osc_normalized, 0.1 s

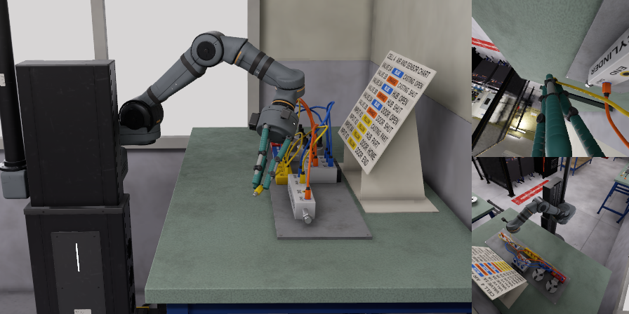R -217 -482 958, -63 30 -71, 49 -56 -67, 18. Base. Camera -1587 -400 1444, 96 -2 -29, -2 -100 -1

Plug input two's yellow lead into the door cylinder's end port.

[0.020, -0.019, 0.025, -0.084, -0.052, -0.064, 1.00, 0.000, 0.000, 0.000]
